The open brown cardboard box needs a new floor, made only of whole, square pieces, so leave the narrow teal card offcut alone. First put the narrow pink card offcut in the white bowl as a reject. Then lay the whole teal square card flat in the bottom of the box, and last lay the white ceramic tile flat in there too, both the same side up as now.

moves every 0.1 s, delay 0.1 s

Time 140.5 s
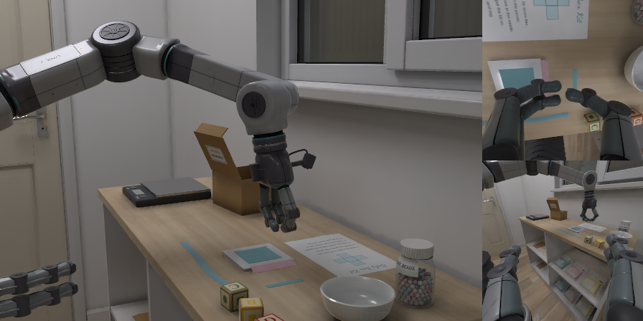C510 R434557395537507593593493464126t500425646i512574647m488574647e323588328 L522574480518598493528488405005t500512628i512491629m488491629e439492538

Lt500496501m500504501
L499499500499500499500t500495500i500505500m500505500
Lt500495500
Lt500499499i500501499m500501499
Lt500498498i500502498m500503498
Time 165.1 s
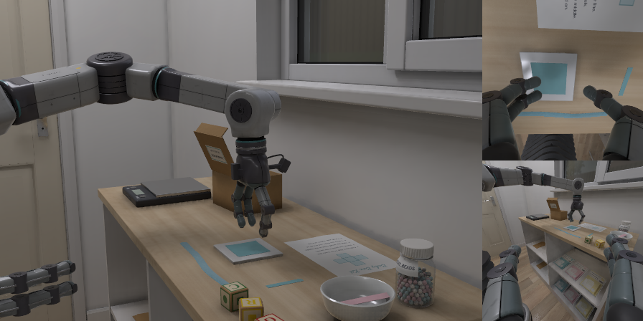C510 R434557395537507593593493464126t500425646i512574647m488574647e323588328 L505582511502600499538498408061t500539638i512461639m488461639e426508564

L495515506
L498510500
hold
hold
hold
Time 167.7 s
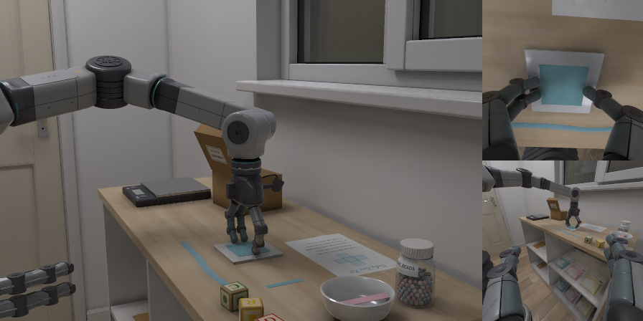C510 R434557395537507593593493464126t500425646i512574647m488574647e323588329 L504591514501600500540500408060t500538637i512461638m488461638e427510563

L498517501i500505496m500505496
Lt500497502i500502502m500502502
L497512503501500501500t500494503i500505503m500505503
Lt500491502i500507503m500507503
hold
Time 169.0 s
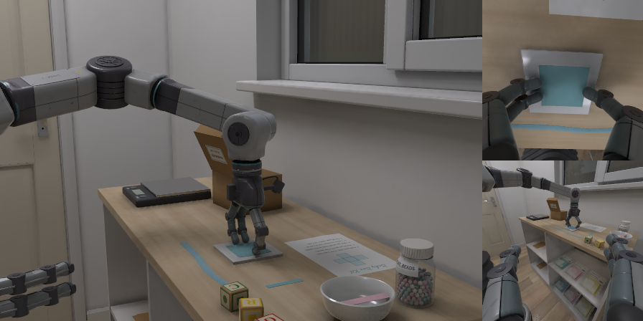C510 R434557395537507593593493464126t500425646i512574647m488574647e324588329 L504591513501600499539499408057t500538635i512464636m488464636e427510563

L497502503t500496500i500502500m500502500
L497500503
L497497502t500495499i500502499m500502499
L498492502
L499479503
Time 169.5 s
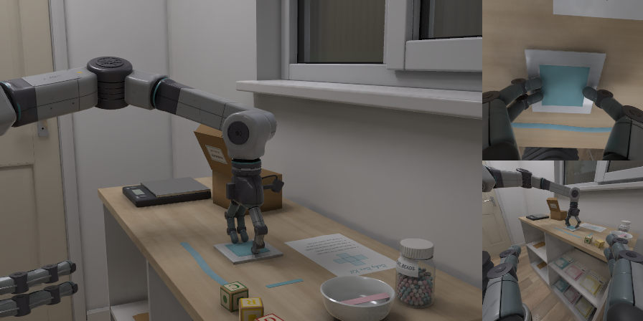C510 R434557395537507593593493464126t500425646i512574647m488574647e323588328 L503590514500600500540500408057t500538636i512464637m488464637e426510564

L501467508500501500500
L505465524500504500500
L508471541500507500500
L510477550500508500500e493506508
L511480553501508500500
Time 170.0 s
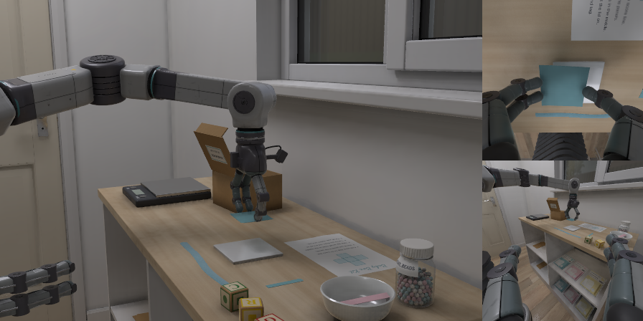C510 R434557395537507593593493464126t500425646i512574647m488574647e323588328 L507575530500600499532499405057t500537636i512464636m488464636e421509569

L511482553501508500500
L512480552501508500500
L511481552500508500500
L511481552500508500500
L511481552501508500500
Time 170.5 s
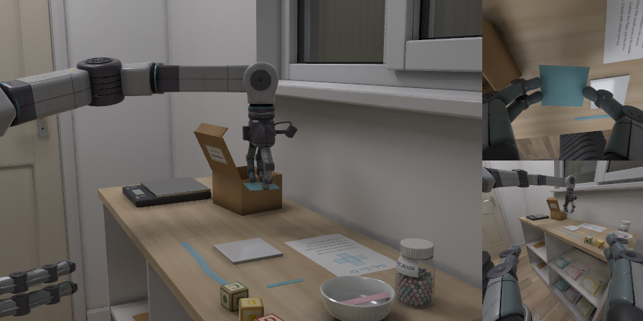C510 R434557395537507593593493464126t500425646i512574647m488574647e323588328 L514566558500600499517499401057t500537636i512464636m488464636e420509569

L509482551501508499500
L504484553501508499500
L497488554501508500500
L487493553501509500500
L479497549501509499500
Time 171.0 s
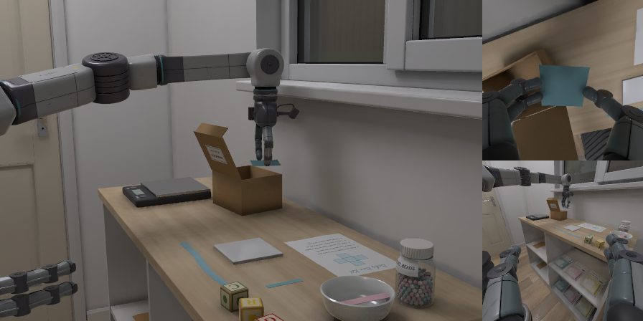C510 R434557395537507593593493464126t500425646i512574647m488574647e323588328 L516560586500600500502500400057t500537636i512464636m488464636e423507566

L474501545501508500500
L476504536500507500500
L482507525
L489509513501502500500
L494506505
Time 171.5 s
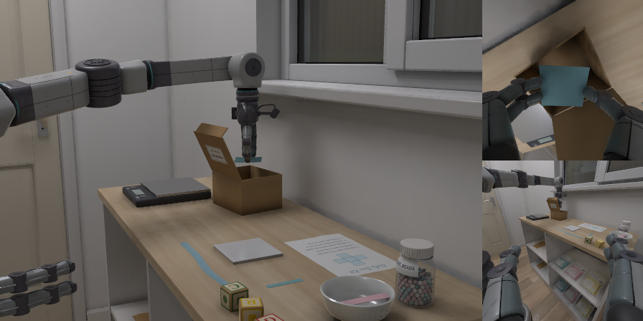C510 R434557395537507593593493464126t500425646i512574647m488574647e323588328 L506563604500600500492500400057t500537636i512464636m488464636e417511571

hold
hold
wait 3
L497498498
hold
hold
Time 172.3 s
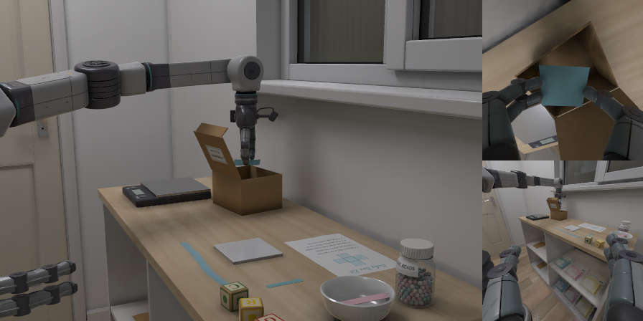C510 R434557395537507593593493464126t500425646i512574647m488574647e323588328 L506564604500600500491500400057t500537636i512464636m488464636e417511572

hold
L499508495500498500500
L499518492500496500500e499509503
L498523494e499511503
L498524497e501509501
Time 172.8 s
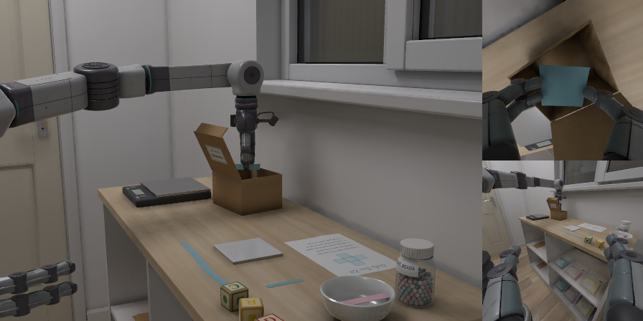C510 R434557395537507593593493464126t500425646i512574647m488574647e323588328 L506569602500600500495500400057t500537636i512464636m488464636e416514573

L498524499
L498524499
L498523499
L498522499
L498517499
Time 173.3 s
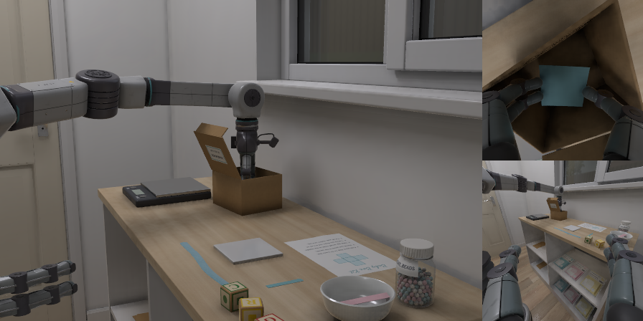C510 R434557395537507593593493464126t500425646i512574647m488574647e323588328 L506583602500600500495500400057t500537636i512464636m488464636e416517573

L498511499
L498507499
L498506499
L498506499
L498505499
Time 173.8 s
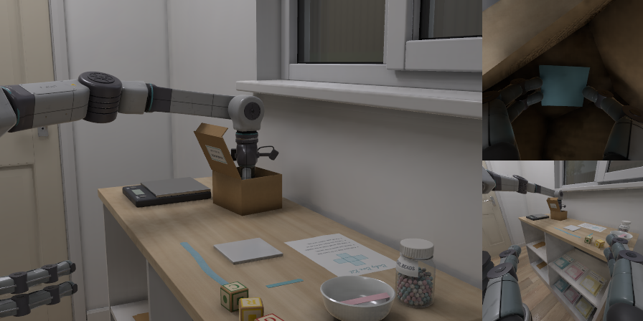C510 R434557395537507593593493464126t500425646i512574647m488574647e323588328 L506590602500600500495500400057t500537636i512464636m488464636e417519573

L498502499
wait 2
Lt500497499i500502500m500502500
Lt500499500i500501500m500501500
L499494499t500501501i500499501m500499501
L499481499t500502502i500499502m500499502
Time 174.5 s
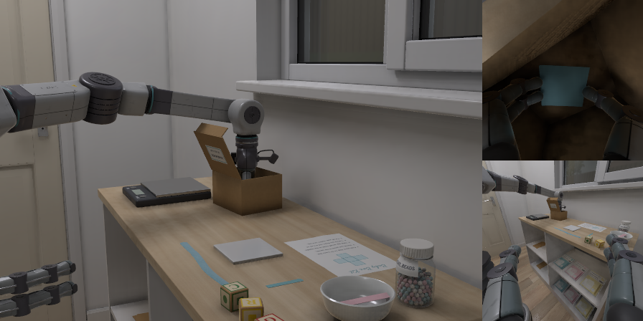C510 R434557395537507593593493464126t500425646i512574647m488574647e323588328 L506591602500600500495500400057t500537636i512464637m488464637e417519573

L498467499
L497459499i500499501m500499501
L497456499
L498455499
L499456496500499500500t500501502i500497503m500497503
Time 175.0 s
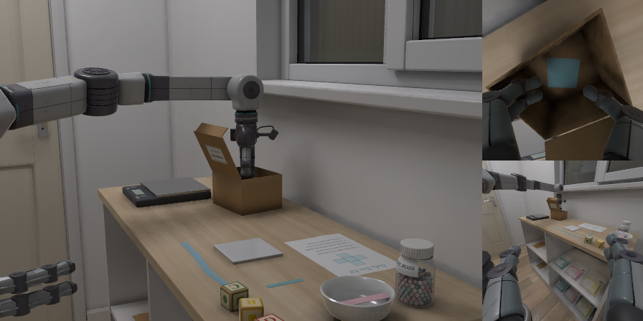C510 R434557395537507593593493464126t500425646i512574647m488574647e323588328 L506571602500600500495500400060t500539638i512462638m488462638e416514573

L503464484500497500500t500506507i500493508m500493508
L507475470500496500500t500513507i500492506m500492506
L512487458500495501500t500513505i500488505m500488505
L514496451500493501500i500491502m500491502
L515500448500492500500t500504500
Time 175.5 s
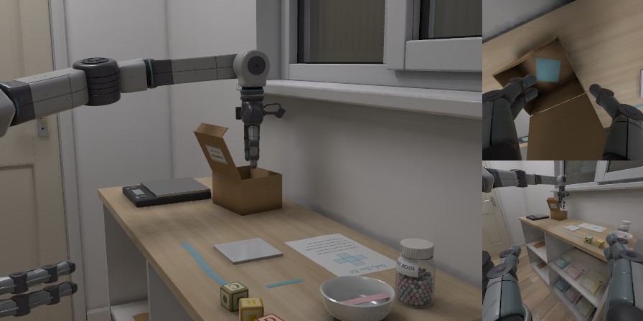C510 R434557395537507593593493464126t500425646i512574647m488574647e323588328 L511561586500600500503500400088t500554646i512449647m488449647e418508571

L514500448500493500500
L512501449500493500500
L509503448500493499500
L503506448499492499500e509498493
L497509448499492500500e504501496
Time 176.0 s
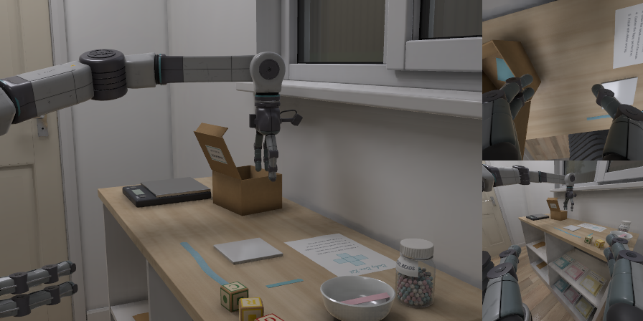C510 R434557395537507593593493464126t500425646i512574647m488574647e323588328 L517563558500600501517501401091t500555645i512447647m488447647e423505566

L491513449500493500500e502501498
L486515450500493500500e502502499
L483515452499493500500
L482515452499493499500
L482516453500492500500
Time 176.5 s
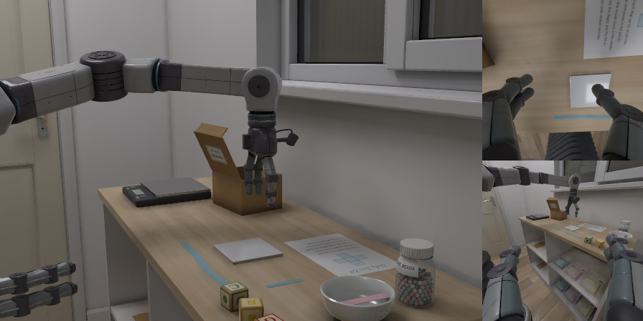C510 R434557395537507593593493464126t500425646i512574647m488574647e323588329 L510572531500600500530500405091t500555645i512447647m488447647e423506566

L482517455500492500500
L485519462499494500500
L488521471499496500500
L493520484
L497517494
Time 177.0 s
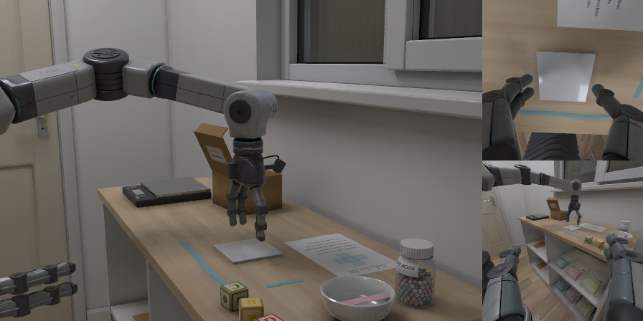C510 R434557395537507593593493464126t500425646i512574647m488574647e323588329 L504583514500600500539501408091t500555645i512447647m488447647e426505563

L498510499
hold
hold
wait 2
L499498500
L500498500e503503498
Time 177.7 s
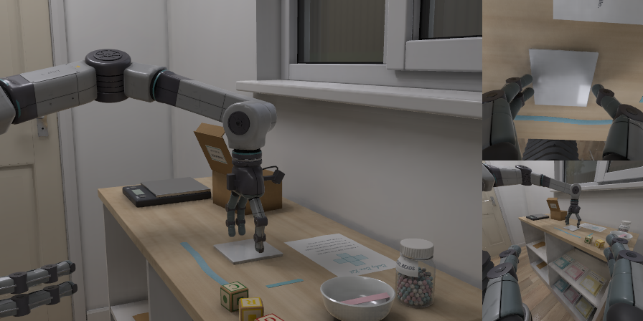C510 R434557395537507593593493464126t500425646i512574647m488574647e323588329 L504586514500600500539500408091t500555645i512447647m488447647e426506563

hold
L499498500
hold
hold
L497505501
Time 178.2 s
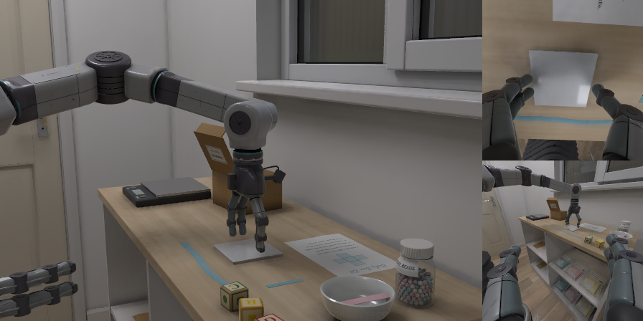C510 R434557395537507593593493464126t500425646i512574647m488574647e323588328 L504586514500600500539500408091t500555645i512447647m488447647e426507563

L497510502
L497508502
hold
hold
L499500499
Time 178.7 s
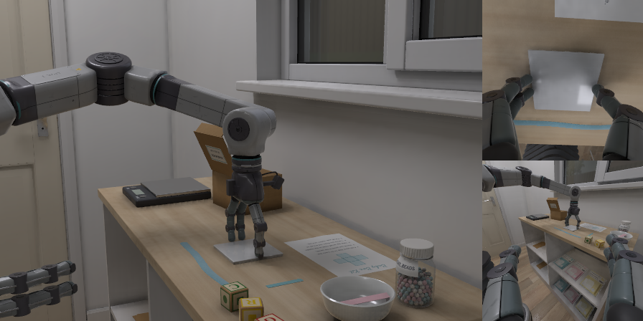C510 R434557395537507593593493464126t500425646i512574647m488574647e323588328 L503589514500600500539500408091t500555645i512447647m488447647e426507563

L499501499i500499500m500499500
hold
L498501500
L498502500
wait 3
Lt500494500i500506500m500506500
Lt500488498i500511499m500511499
Lt500488497i500512497m500512497
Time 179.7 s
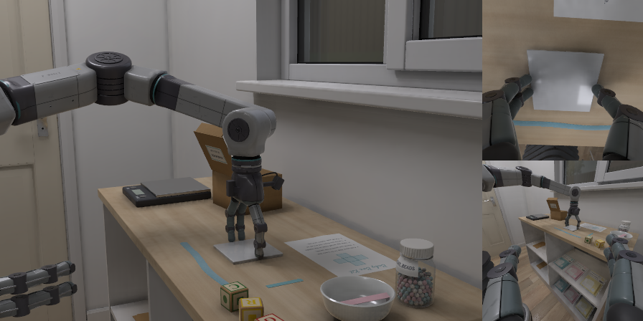C510 R434557395537507593593493464126t500425646i512574647m488574647e323588328 L503590514500600500539500408090t500553645i512447646m488447646e426507563

L499502500t500492498i500513494m500513494
Lt500498502i500504502m500504502
Lt500489503i500508503m500509503
Lt500481502i500513504m500513504
Lt500480500i500514501m500515501
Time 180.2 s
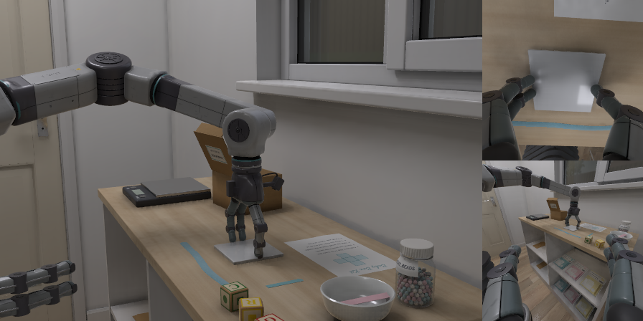C510 R434557395537507593593493464126t500425646i512574647m488574647e323588328 L503590514500600500539500408084t500552645i512451646m488451646e426507563

Lt500479499i500517500m500517500
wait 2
L498501500
L498498500
L498496500
L499491500
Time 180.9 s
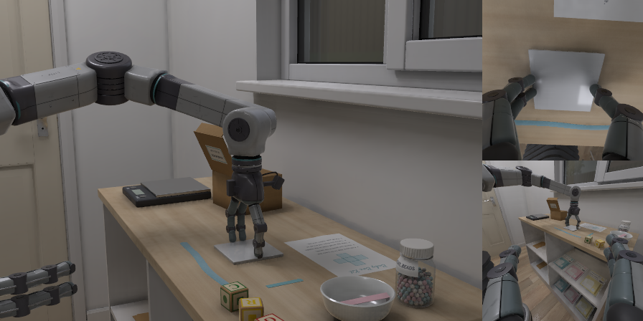C510 R434557395537507593593493464126t500425646i512574647m488574647e323588328 L503589514500600501539501408083t500552646i512451647m488451647e426507563

L499477502
L500465506
L506463518500499499500
L511471532500498500500
L515478541500497500500
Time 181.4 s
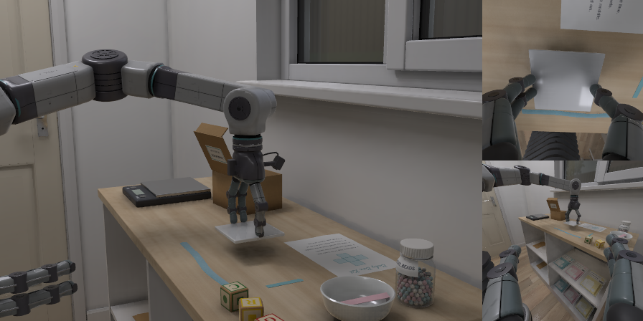C510 R434557395537507593593493464126t500425646i512574647m488574647e323588328 L506575522500600500541500409083t500552646i512452647m488452647e423505566

L516483544500497500500
L515485544500498500500
L515485543501498500500e505501496
L515484544501497500500
L515484544501497500500
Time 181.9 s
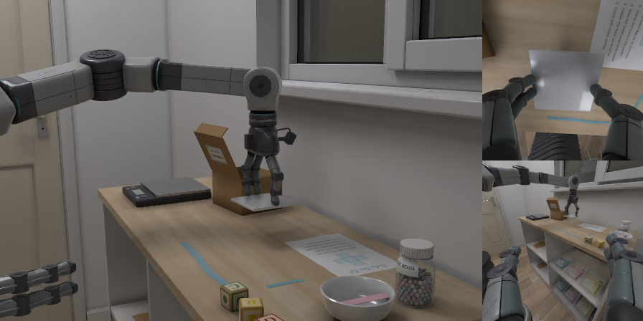C510 R434557395537507593593493464126t500425646i512574647m488574647e323588328 L515569543500600500544500410083t500552646i512452647m488452647e423506566

L515484544500497500500
L515484543500498499500
L513485545501498499500
L510485544501497499500
L502488543501497500500
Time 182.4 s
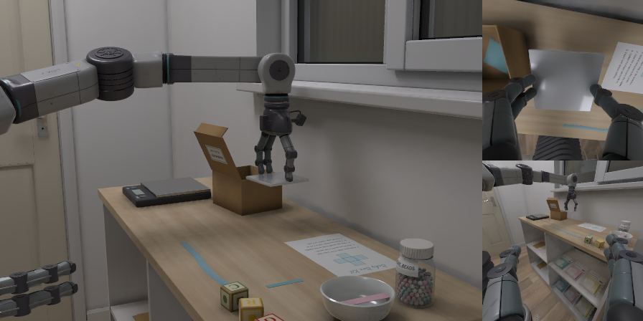C510 R434557395537507593593493464126t500425646i512574647m488574647e323588328 L523562567500600500549500413083t500552646i512452647m488452647e430505559

L493490541501498500500
L485493537
L478495535500499499500
L473497532
L471498528501499500500
